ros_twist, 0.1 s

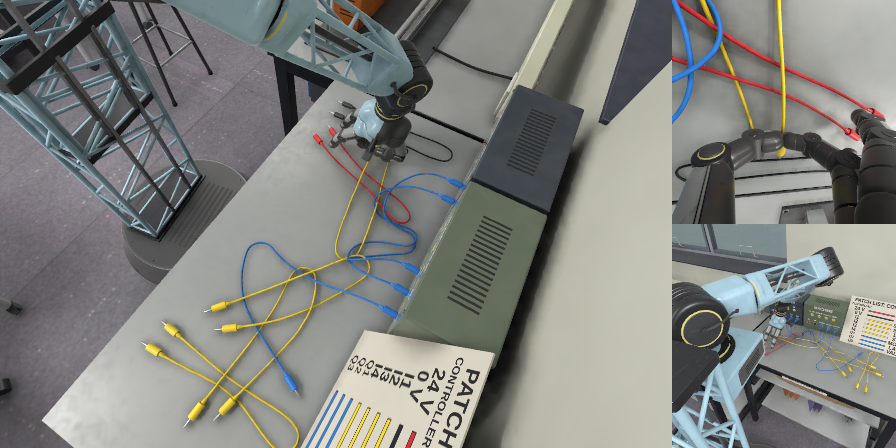R 705 93 30, -12 18 -98, -98 10 14, 0, tips 0 -12 159, 30 96 176, 0 7 161, -30 97 176. Camera 811 -469 712, -15 44 -89, 93 37 3

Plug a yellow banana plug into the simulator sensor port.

twist: {linear: {x: 0.015, y: -0.040, z: 0.029}, angular: {x: 0.03, y: -0.05, z: -0.17}}
gripper: {position: 0.000}
thumb: {thumb_x: 0.000, thumb_y: 0.000, thumb_z: 0.000}
index: {index_x: 0.000, index_y: 0.000, index_z: 0.000}
middle: {middle_x: 0.000, middle_y: 0.000, middle_z: 0.000}
ring: {ring_x: 0.000, ring_y: 0.000, ring_z: 0.000}
